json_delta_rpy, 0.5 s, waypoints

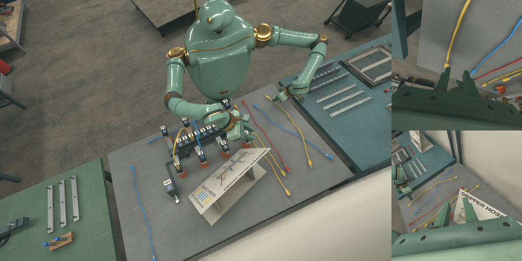R 625 -34 379, 21 68 -71, 95 -30 -1, 30. L 303 292 89, -41 -21 -88, 45 -89 0, 30. Base. Camera 946 -250 1087, -50 0 -87, 23 97 -13

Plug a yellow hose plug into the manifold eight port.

{"right": {"position": {"x": 0.2, "y": 0.0, "z": 1.7}, "rotation": {"roll": -0.3, "pitch": -0.1, "yaw": -0.3}}, "left": {"position": {"x": -11.2, "y": 24.3, "z": -2.6}, "rotation": {"roll": -7.7, "pitch": 15.0, "yaw": -3.5}}}
